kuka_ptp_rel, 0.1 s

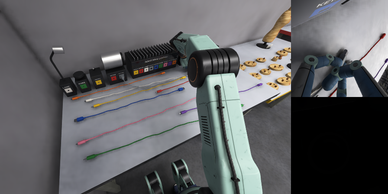R joints 20 36 59 -35 67 136, 579 -357 15, -7 -61 -79, -78 -46 42, 14, tips 0 -2 131, -18 -10 95, -14 17 149. Torso joints 45. Base. Camera 89 182 466, 62 -24 -75, -37 -93 0

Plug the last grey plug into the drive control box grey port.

PTP_REL {A1 -0.01, A2 0.04, A3 -0.07, A4 0.00, A5 0.04, A6 -0.01}
GRIP(1.3)
SET_thumb({thumb_x 0.0, thumb_y -4.0, thumb_z 2.9})
